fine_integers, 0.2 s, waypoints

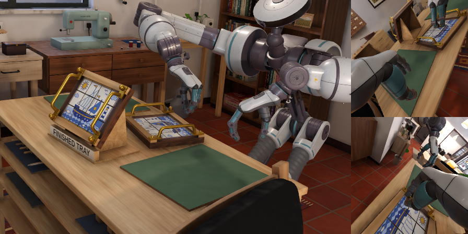R 633 -61 119, 5 4 -100, 8 100 5, 6, tips 21 39 154, 30 65 154, 5 67 155. L 679 257 121, 0 0 -100, -71 70 0, 66, tips 21 -15 153, 30 -101 155, 5 -101 154. Base. Camera 1997 1104 693, -70 -63 -32, -69 72 8
63254,-6096,11879,1319,30897,696,642,2107,3921,15417,2994,6548,15395,523,6657,15459,67862,25741,12103,-12166,28934,-20,6586,2096,-1476,15315,3020,-10129,15481,549,-10074,15439,0,0,0

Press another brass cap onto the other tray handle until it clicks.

63275,-2711,11881,1448,30786,801,54,2121,5375,15009,2944,5893,15138,609,5881,15076,67869,25733,12081,-12168,28937,-32,6588,2092,-1488,15316,3019,-10147,15482,551,-9999,15436,-13,1,0
